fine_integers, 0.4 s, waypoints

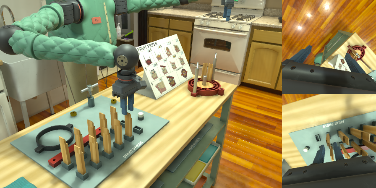R 860 -523 153, 0 0 -100, 5 -100 0, 28. L 810 490 363, 0 0 -100, 51 -86 0, 110. Base. Camera 1396 -1097 615, -57 69 -45, 77 63 0
86018,-52274,15299,31402,859,-38,2789,81022,49027,36306,-30285,-8222,-18,11000,0,0,0

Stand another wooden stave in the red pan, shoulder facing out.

86024,-52270,13101,31385,866,38,2789,80970,49070,36323,-30289,-8223,-26,11000,0,-1,0
